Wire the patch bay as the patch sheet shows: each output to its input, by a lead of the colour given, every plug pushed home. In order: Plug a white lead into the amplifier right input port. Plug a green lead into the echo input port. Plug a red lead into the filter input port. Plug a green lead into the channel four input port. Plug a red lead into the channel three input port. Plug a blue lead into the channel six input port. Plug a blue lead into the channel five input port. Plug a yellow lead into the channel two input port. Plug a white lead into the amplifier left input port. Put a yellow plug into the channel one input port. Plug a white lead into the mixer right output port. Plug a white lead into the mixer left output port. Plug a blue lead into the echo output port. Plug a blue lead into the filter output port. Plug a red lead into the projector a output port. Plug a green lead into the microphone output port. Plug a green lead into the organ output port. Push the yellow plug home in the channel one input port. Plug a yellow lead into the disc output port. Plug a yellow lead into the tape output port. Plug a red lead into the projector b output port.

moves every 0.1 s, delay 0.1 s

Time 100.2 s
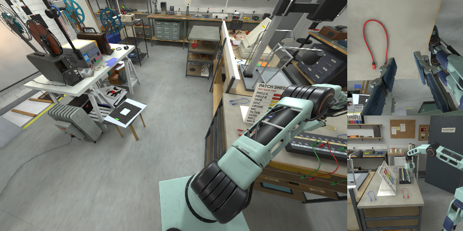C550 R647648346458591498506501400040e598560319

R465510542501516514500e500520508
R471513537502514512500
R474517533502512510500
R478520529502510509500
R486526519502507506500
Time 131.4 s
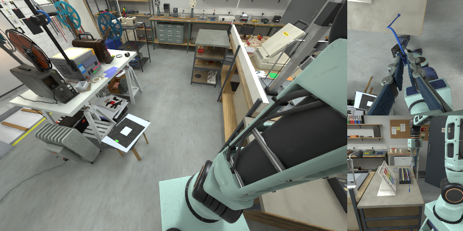C550 R622582279494600500515501401010e540497267

B439519499
B442518499
B447516500
B452515500
B457513500
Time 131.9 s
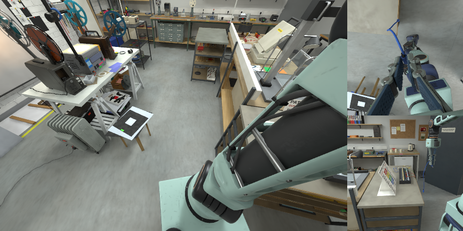C550 R622582280494600500515501401010e540497269

B464511500
B470509500
B477507500
B484505500
B492503500
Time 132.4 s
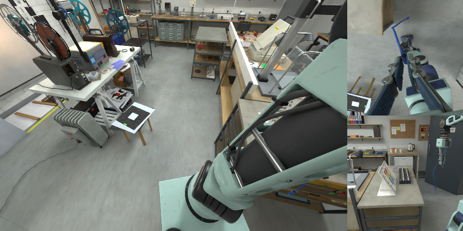C549 R622582280494600500515501401010e540497271

B498500500
B499497500
B497493500
R501500499 B494489500
B492486500
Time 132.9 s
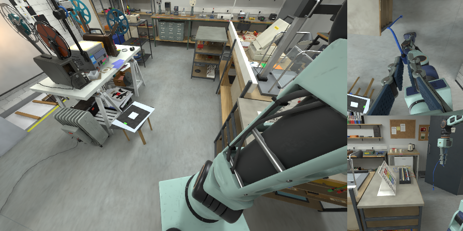C550 R622582279494600500515501401010e541497271

B490483500
B489479500
B488476500
B487474500
B485471500
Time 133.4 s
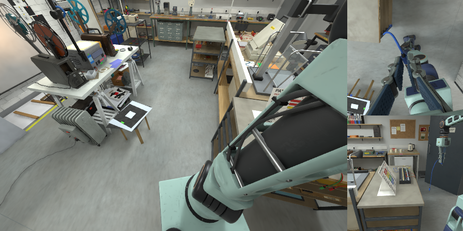C550 R622582279494600500515501401010e542497271

B484469500
B483467500
B482465500
B481463500
B481463501
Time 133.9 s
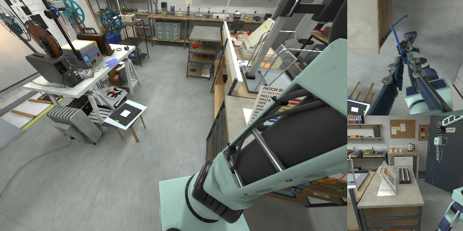C550 R622582279494600500515501401010e542497270

B480462501
B480461500
B480460500
B480461500
B480461500
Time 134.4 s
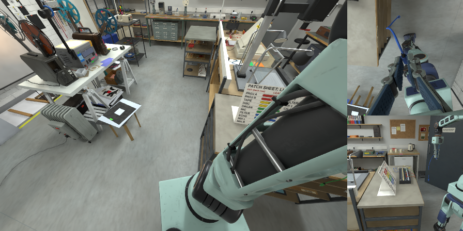C550 R622582279494600500515501401010e543497271

B480463500
B481464500
B482465500
B483467500
B484469500
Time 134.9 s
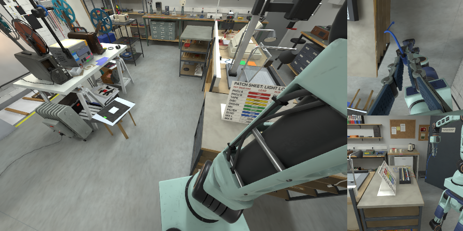C550 R622582279494600500515501401010e542497271

B485471500
B487474500
B488477500
B490480500
B491483500
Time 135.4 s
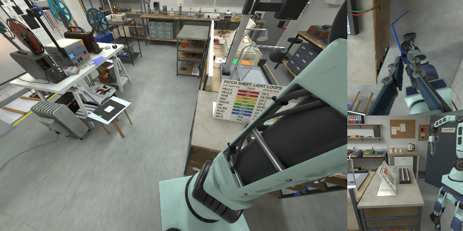C550 R622582279494600500515501401010e541497271

B493486500
B495490500
B497493500
hold
hold
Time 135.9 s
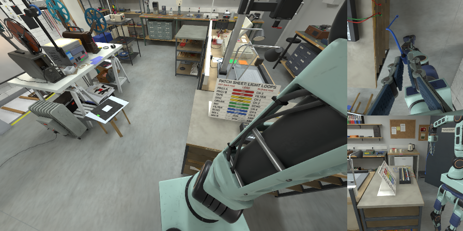C550 R622582279494600500515501401010e540497271

hold
hold
hold
R504504500501500500500
R509509499503499500500
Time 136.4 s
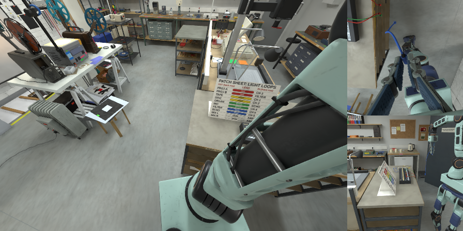C550 R622582280494600500515501401010e541497272

R518518499506497500500
R526526499508496499500
R533533500510495497500
R536537501512494495500
R535540503512492492500
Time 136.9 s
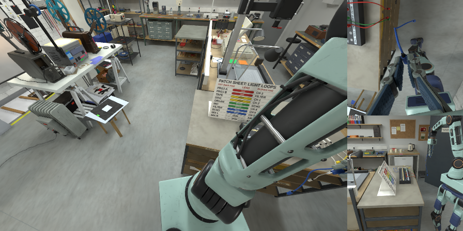C550 R635595279494599513522514404010e557503284

R536541505512491490500
R534539508512491488500
R534540512512490487500
R533539518511490485500
R531537524510489484500
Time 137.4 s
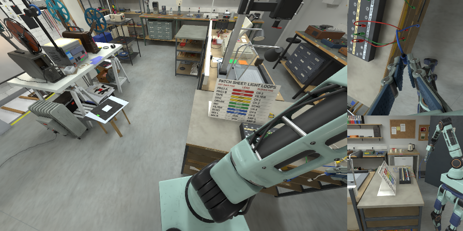C550 R653617284507593535542529414010e576511284

R528534531509489482500
R525529536509489481500
R522525543508489481500
R519521547507490481500
R516518551506491480500
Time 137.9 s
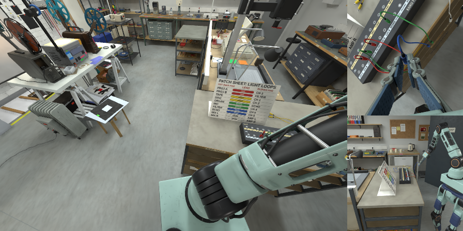C550 R667633303526581553568524430010e587519282

R513516551505492481500e512512507
R512516552504492482500
R511517550502492483500
R509517543501492486500
R507516536501493491500
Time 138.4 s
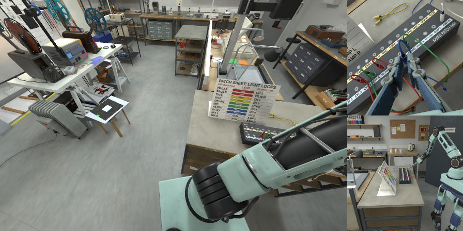C550 R674643328540566563582504443010e594527288

R505514527501493495500
R503514520500494498500
R502513514500495499500
R501512510500495500500
R501511507500496500500
